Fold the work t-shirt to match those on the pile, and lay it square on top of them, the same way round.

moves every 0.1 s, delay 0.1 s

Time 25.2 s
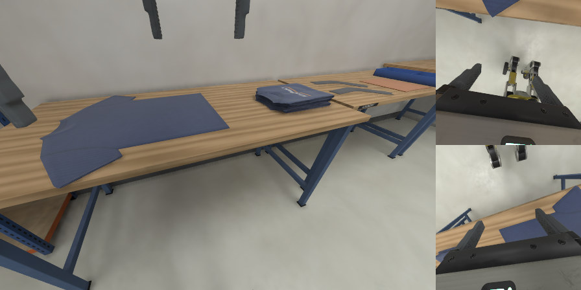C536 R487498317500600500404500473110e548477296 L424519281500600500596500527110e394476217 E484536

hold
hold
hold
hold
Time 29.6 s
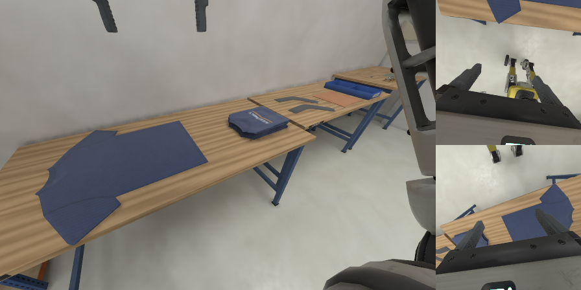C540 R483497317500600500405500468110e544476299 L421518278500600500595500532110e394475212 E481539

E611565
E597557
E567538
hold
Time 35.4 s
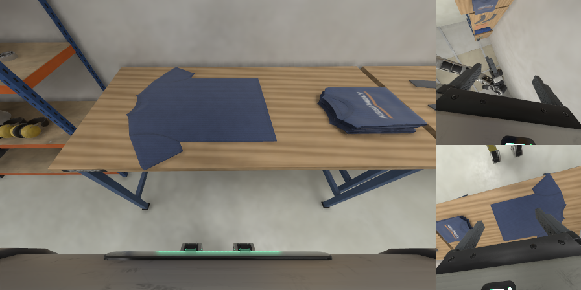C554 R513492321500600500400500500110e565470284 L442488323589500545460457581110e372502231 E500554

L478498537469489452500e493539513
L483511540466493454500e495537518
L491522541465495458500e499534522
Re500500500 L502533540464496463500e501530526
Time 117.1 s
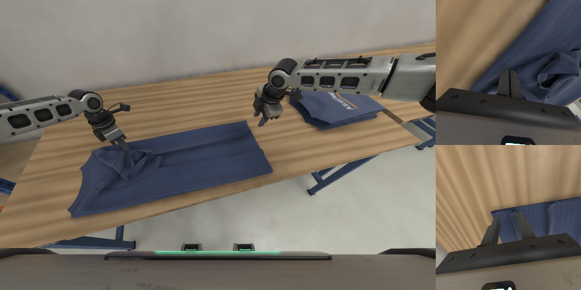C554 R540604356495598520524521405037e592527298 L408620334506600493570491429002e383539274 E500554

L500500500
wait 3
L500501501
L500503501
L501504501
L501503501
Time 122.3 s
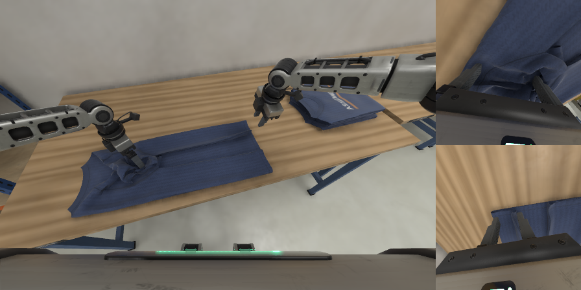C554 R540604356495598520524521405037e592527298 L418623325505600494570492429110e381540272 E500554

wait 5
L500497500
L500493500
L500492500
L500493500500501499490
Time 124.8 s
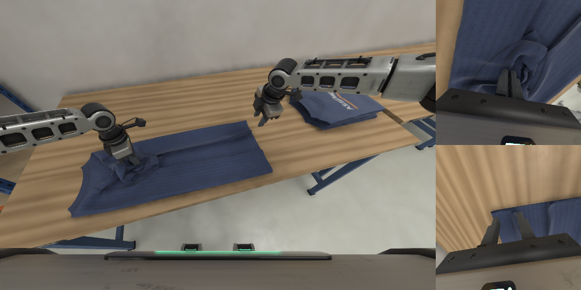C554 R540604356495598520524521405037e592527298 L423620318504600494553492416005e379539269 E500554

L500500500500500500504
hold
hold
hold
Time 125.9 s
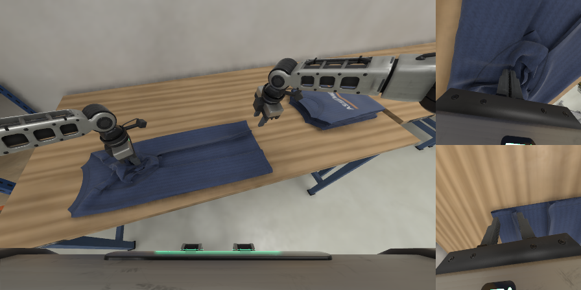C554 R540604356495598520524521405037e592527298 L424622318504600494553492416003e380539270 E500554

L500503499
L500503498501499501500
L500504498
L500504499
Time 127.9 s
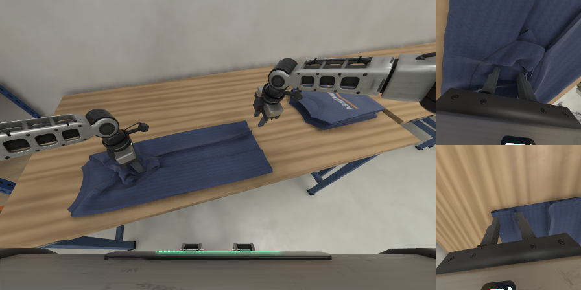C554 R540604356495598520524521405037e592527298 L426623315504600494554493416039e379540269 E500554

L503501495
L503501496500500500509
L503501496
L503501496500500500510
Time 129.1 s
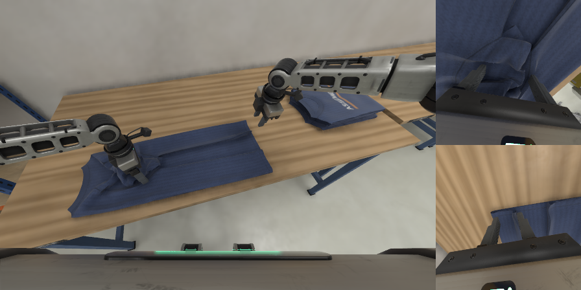C554 R540604356495598520524521405037e592527298 L429622310504600495554494416092e379540267 E500554

L503501495
L503501495500500500509
L503500496
L503500497
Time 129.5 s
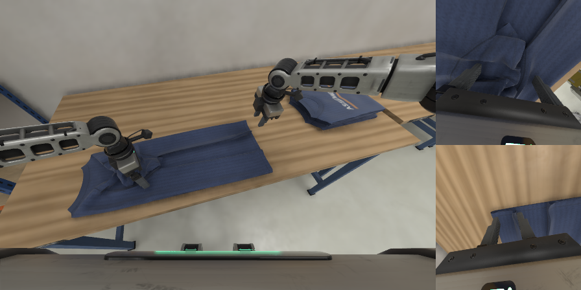C554 R540604356495598520524521405037e592527298 L431622308503600495554494416110e378540267 E500554

L502501498
hold
hold
L501495500
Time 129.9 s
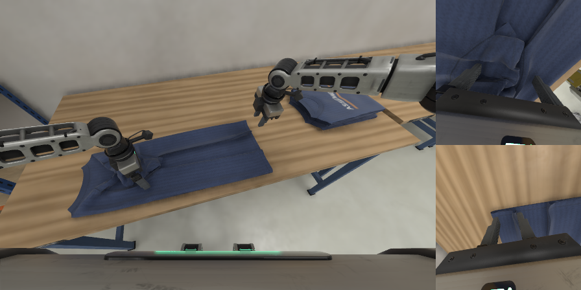C554 R540604356495598520524521405037e592527298 L431622307503600495554494416110e378540267 E500554

L501488500
L500481500
L500477500
L502479499501499500500
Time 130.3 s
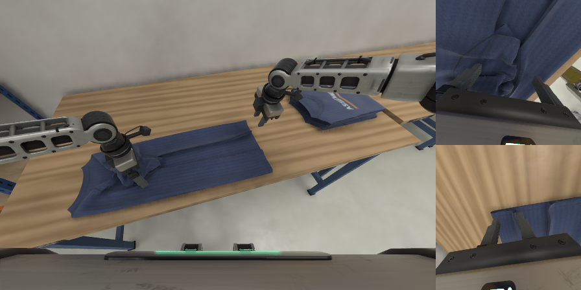C554 R540604356495598520524521405037e592527298 L431616307504600494554493416110e378538266 E500554

L504483498503497501500
L505482497504496501500
L506479495505495501500
L507476494505495502500
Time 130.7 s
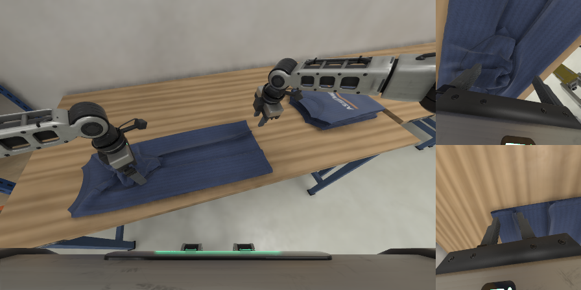C554 R540604356495598520524521405037e592527298 L433607306503600499558498418110e376536264 E500554

L508475493505495502500
L509474494506495502500
L508474495506494502500
L508475495505495501500
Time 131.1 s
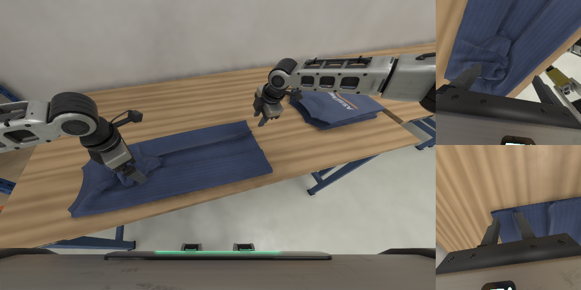C554 R540604356495598520524521405037e592527298 L437596303499600509564507423110e375533262 E500554

L508477495504495501500e500491504
L507481496504496501500
L505485497503497501500
L503491498502498501500
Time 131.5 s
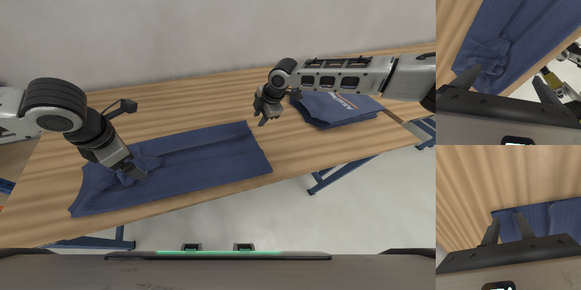C554 R540603356495598520524521405037e592527298 L440586301497599516569513429110e375530264 E500554

hold
hold
hold
R498501503500493499510 L517504504500495499500
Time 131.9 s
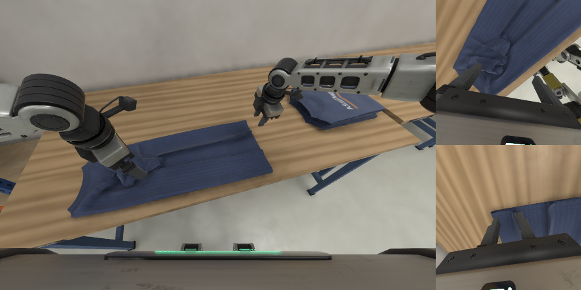C554 R540603356495598520524521405037e592527298 L440585301496599517570515430110e376529265 E500554

R496502506500486497500 L534507507500489498493
R496503508500483497500 L538507509500487498500
R495502508501483497500 L536505508501487498492
R494501508501483497500 L537506507501488498500
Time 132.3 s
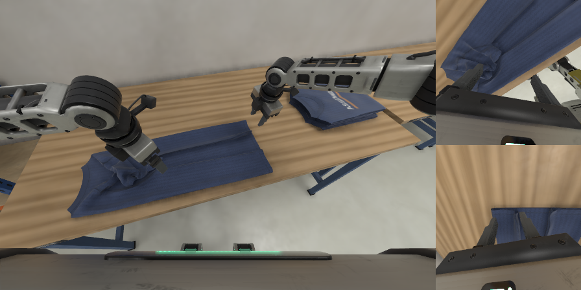C554 R538604359494598519544520412047e590528299 L454587303496599516580513442096e384533278 E500554

R495501507500484496500 L539509507501488498493
R495502507500484496500 L540509507500487498500
R495502507501483497500 L539508507501487497494
R495502508501483497500e490499504 L539508508501488497500e535509521
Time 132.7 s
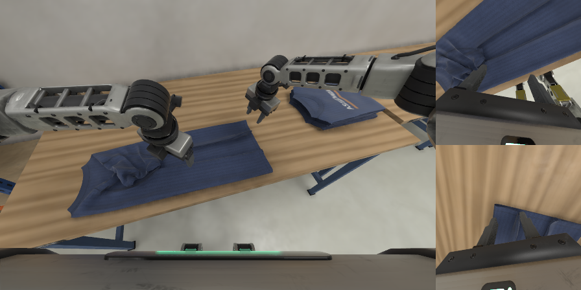C554 R536605362495598518566517427047e586529301 L471591307495599516590511459083e399538293 E500554

R495501508500484497500 L538508508501488498493e537507519
R495501507500484497500 L538507508501488498500
R496502506501484497500 L537507507500487497493
R495501507501483497500 L536508507501487497500
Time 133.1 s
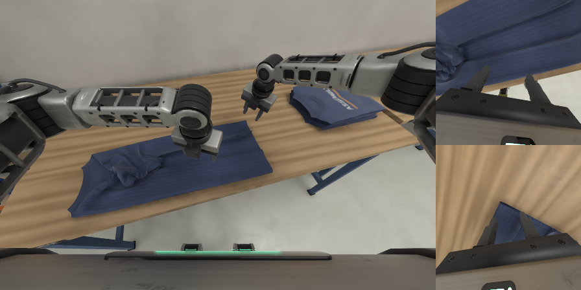C554 R534606365495598517583514446047e581530303 L488595310495599516597509477069e416543301 E500554

R495501508500483497500 L534509508501488498493
R494502507500484497500 L527509506501492498500
R495502507501484497500 L521509504501495498493
R496503503501487497500 L522510503500495498500
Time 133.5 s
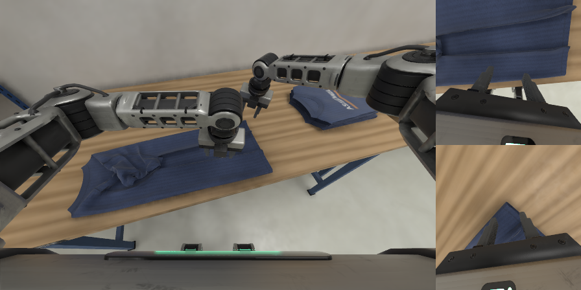C554 R531607368495599516594510469047e577531304 L501599313495599516600506493055e431547304 E500554

R497504499501491498500 L525511503500494499493
R498506497501490498500 L527512503501493499500
R498506497500489498500 L528513504501493499500e527504499
R496507496500488498500 L530513504500493498500e530503498
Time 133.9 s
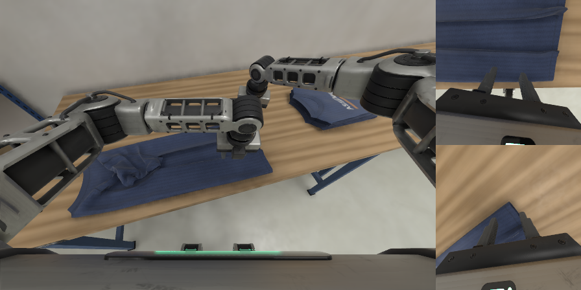C554 R530609368496598517599507486047e575533305 L513604314495599516600504503048e442550304 E500554

R496507496501487498500 L533512503500492498500
R496507495501486498500 L533513504501492498500
R497507495501487498500 L531513505501493498500
R497508495501488498500 L528513504501493499500
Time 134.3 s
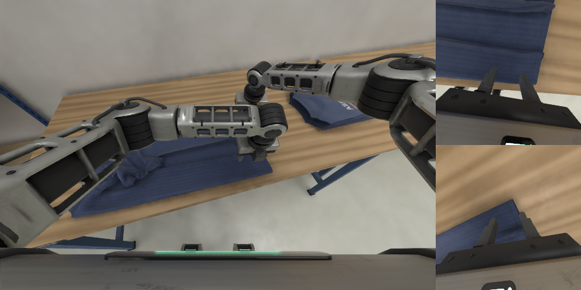C554 R528612366495598517600504506047e575534305 L527610316495599516599502515048e456553302 E500554

R497508495500488498500e499500500 L526513503501494499500
R497506496500490498500 L522512503501495499500
R498505498500492499500 L517509502500496498500
R499503499500495499500 L510505502500498499500
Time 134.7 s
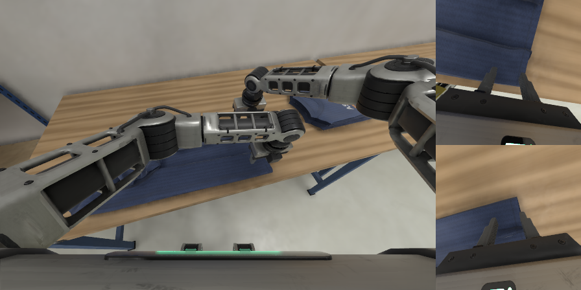C554 R527615364495599517597501522047e574534305 L538615317495599516597501523048e468554298 E500554

R500501500
L500500500
hold
hold
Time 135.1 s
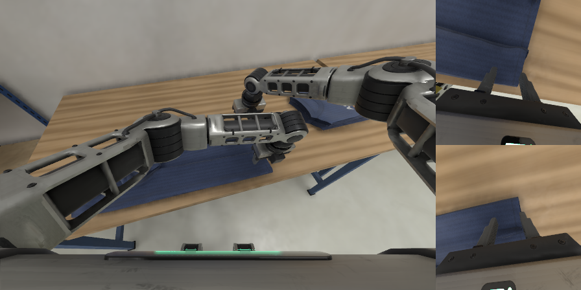C554 R527615364496599516597500525047e574535305 L539616318495599516597500524048e471555296 E500554

R500502500 L501502500
R500505500 L501504500
R499506500 L501505500
R499505501 L501505500
R499505501 L502505500
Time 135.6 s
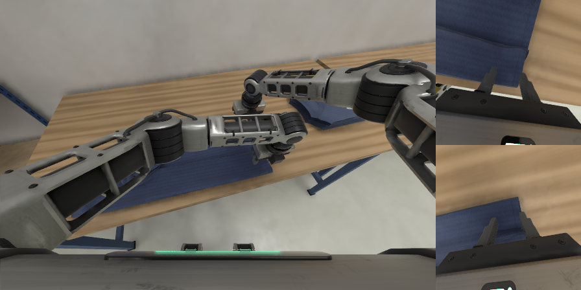C554 R527617364496599516597500525047e573536305 L540617318495599516597500525048e471555296 E500554

R499506500501501500500 L502505501501499499500
R499506500 L502505501
R499505500 L501505501500500500500
R500504501 L501504500
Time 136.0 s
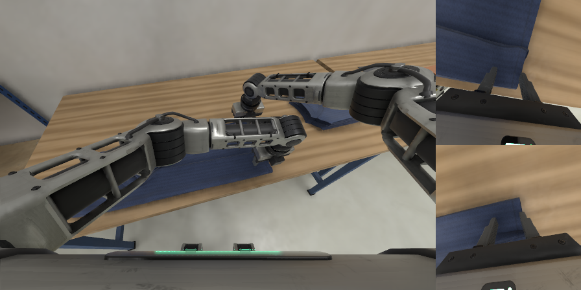C554 R527619365496598517597500524047e573538305 L540619318496598517597499525048e472556295 E500554

R500505501 L501504500
R500505501 L500504500
R501504501 L500504500
R500504500 L501504500
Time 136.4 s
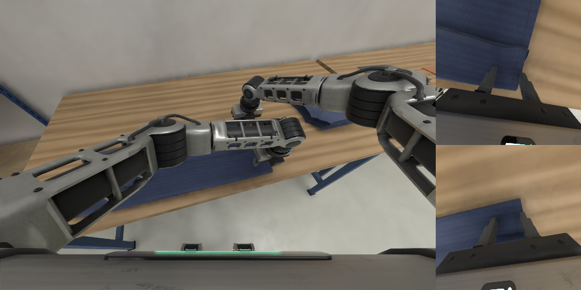C554 R526622365496598517597500524047e571539305 L541621318496599517597500525048e473557294 E500554

R499505500 L502504500
R499505500 L501504499
R500504500 L501504499
R500504500 L501504500
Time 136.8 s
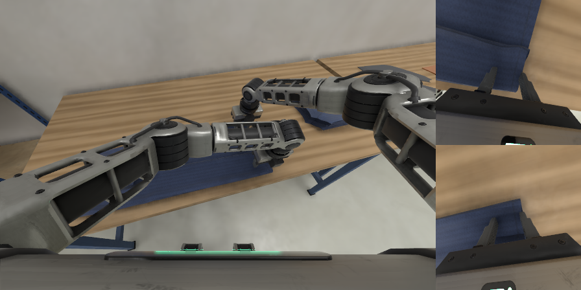C554 R526623365496598517597500524047e571540305 L541623318496599517597500525048e474558294 E500554

R500500500 L500499500
hold
hold
hold
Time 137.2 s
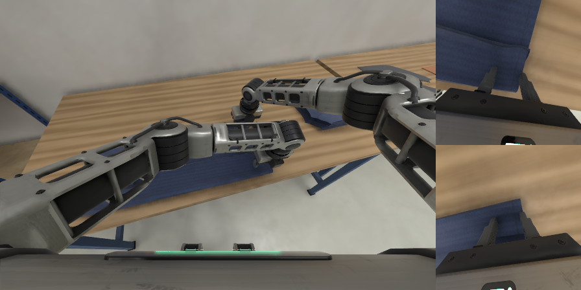C554 R526623365496598517597500524047e571540305 L541623318496599517597500525048e474558293 E500554

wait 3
L500501500
R500502500 L500502501
R500503500 L500503501
L500504501
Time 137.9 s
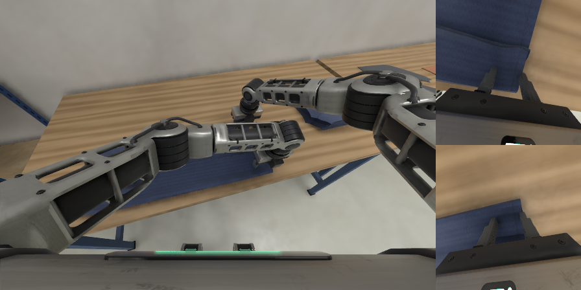C554 R527624365496598517597500524047e571540305 L541624318496599517597500525048e474558293 E500554

R500503500
R500504501
R500504501499500501495 L500504501500500500494
R500504500
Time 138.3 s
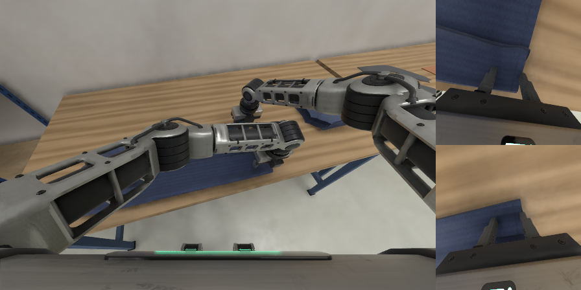C554 R527624366496598517597500524045e571541305 L541624318496599517597500525048e474558293 E500554

R500504500500500500500
hold
R500504500500500500495 L499503500500500500495
hold
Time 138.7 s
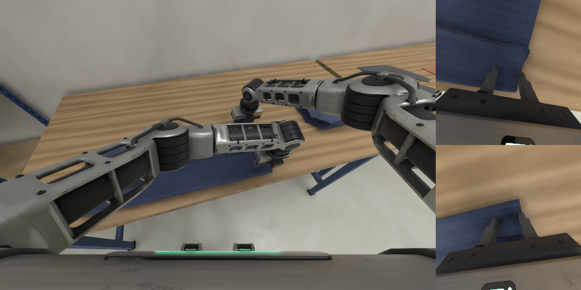C554 R527624366496598517597500524038e570541305 L542624318496598517597500525038e474558293 E500554

R500504499500500501494 L499504501500500500495
hold
R500505499499500500495 L499504501500500500494
hold
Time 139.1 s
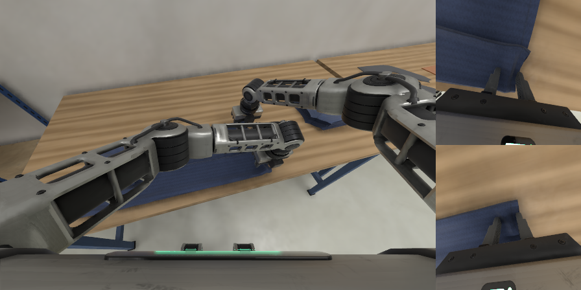C554 R527624366495598518597500524029e571541305 L541624318496598517597499525028e474558294 E500554

R499504499499499500494 L499504500500500500495
hold
R500505499500500500494 L500504500500500501494
hold
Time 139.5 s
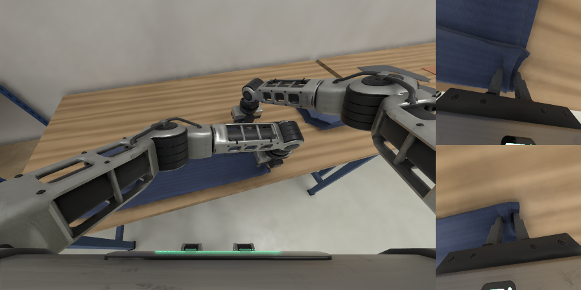C554 R526624366496598517597500525019e570541305 L541624318496598517597499525020e474558294 E500554

R500505499499500501495 L500504501499500500493
hold
R501504499500500500494 L499504500500500500495
hold
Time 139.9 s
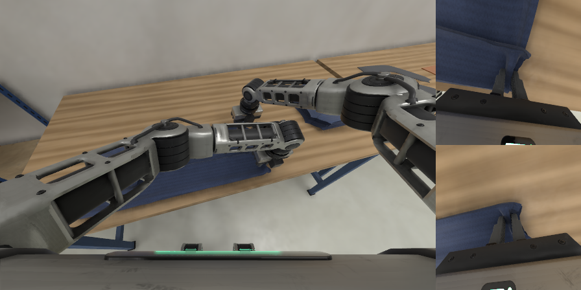C554 R526624366495598517597500525009e571541305 L541624318496599517597500525012e474558293 E500554

R500505500499501500497 L500504501500500500494
hold
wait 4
R500504499 L500503500
hold
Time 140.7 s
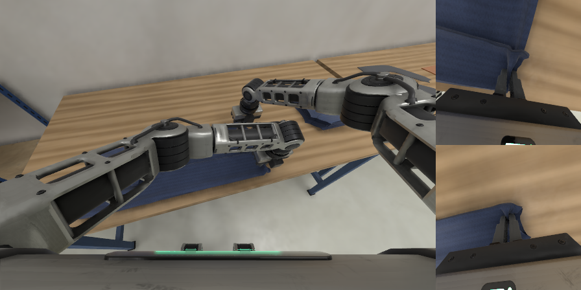C554 R526624366496598517597500524006e570541305 L541624318496598517597500525009e474558294 E500554

R500505500 L499504500
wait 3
R500504499
hold
hold
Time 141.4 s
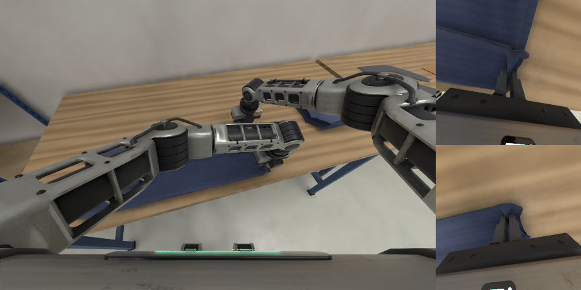C554 R526624366495598517597500524006e570541305 L541624318496598517597499525009e474558294 E500554

R500505499
hold
hold
hold
hold
L500504501
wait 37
R500499499499499500500 L499498500
R499494499 L497492499500499501500
R497488499500499500490 L495485499
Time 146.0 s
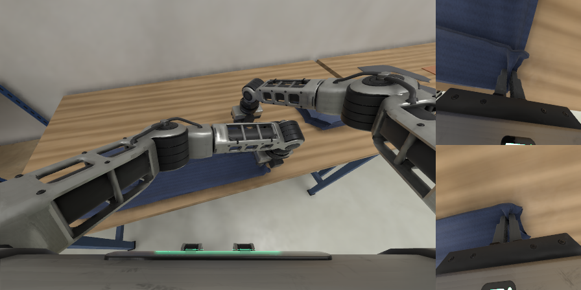C554 R526623365495598517597500525006e571541305 L541623318496598517597500525009e474558294 E500554

R495482498 L494480498
R493478497 L492478498
R490476498 L489476497
R488473498 L486475497
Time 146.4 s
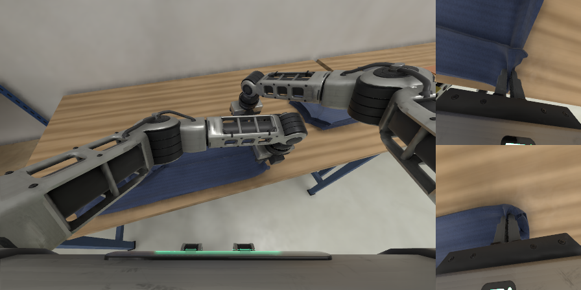C554 R524616364495598517597500526004e572537305 L538615317495598517597500525008e470556296 E500554

R485472496 L484474497
R482472495501500500500e495482503 L482472496e481490510
R480472495 L480471495e480488510
R479471494 L478469494501500500500e480489509
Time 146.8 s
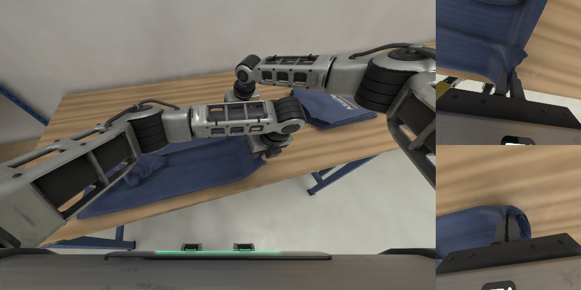C554 R518604363495598518597500525004e571530306 L531603316496598517597500525008e462552301 E500554

R477470493 L477469494e479484510
R476470493 L477469494501500501500e479473512
R474471493501500500500 L476470493e478465512
R472471493 L473472493e474462510
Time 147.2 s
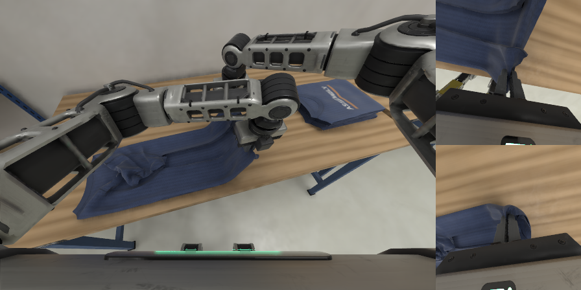C554 R508591360496598518597500525004e567523307 L521589313496598519597499525008e452544305 E500554

R471471492501500501500 L471473494500500501500e472462507
R470473492 L470474493e473467503
R470475493 L470475492e473470500
R470477494501500500500 L471477493500500500500e471472497
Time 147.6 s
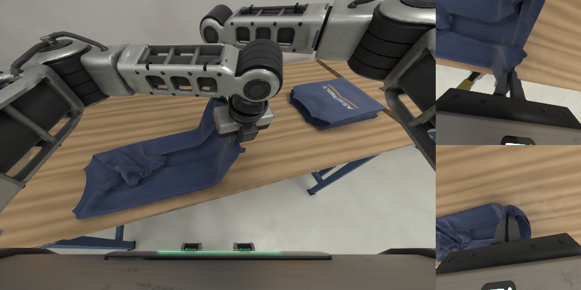C554 R495578357495598519597500525004e559516308 L509577310495598520597500525008e440528309 E500554

R470480493 L471479493501500500500e473478495
R470481493501500500500 L471481492e472483494
R470483493501500500500 L470482492500500501500e472477491
R471485493502500501500 L471485492e473479490
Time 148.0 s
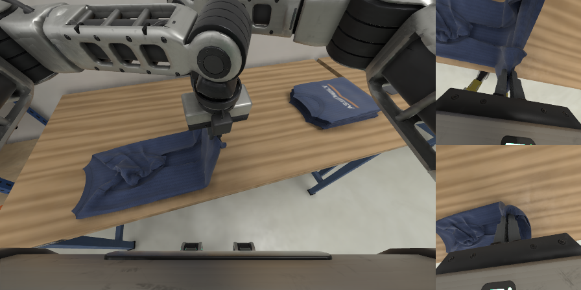C555 R482568353495598520597500525004e547512307 L496567307495598521597499525008e427518307 E500554

R472489493 L472488491501500501500
R474489494 L474489492
R476491492 L475492493
R478492494501500500500 L477493494
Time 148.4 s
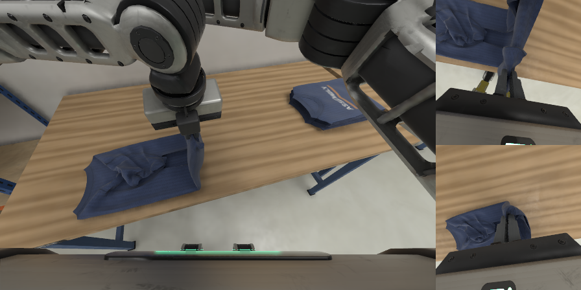C554 R469563351494597522597500525004e536510304 L483562303495597523597500525008e415512302 E500554

R481495496 L480494495
R484497497 L484496495
R488498497501500501500 L487497496501499501500
R493499498 L493499498
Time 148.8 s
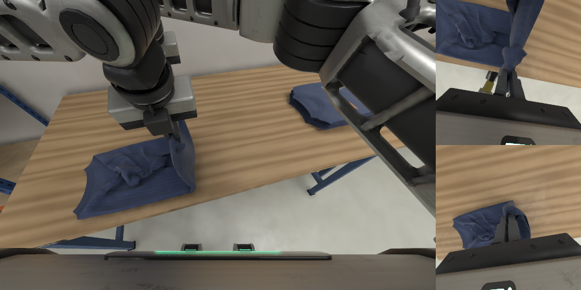C554 R461560348495597522597500525004e527510301 L474559301495597523597500525008e406512298 E500554

R498500499 L498500499
hold
L500500500
hold
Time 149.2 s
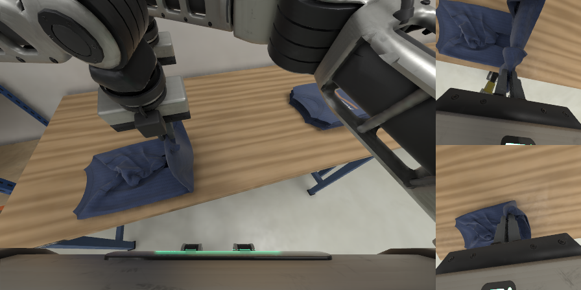C554 R459560348494597523597500525004e526510301 L472559300494597523597500526008e405512297 E500554

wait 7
R501500501 L500500500500501500500
L501500500 B500500502
R501500500 B500500503
R501500500500501500500 L501500501 B500500505
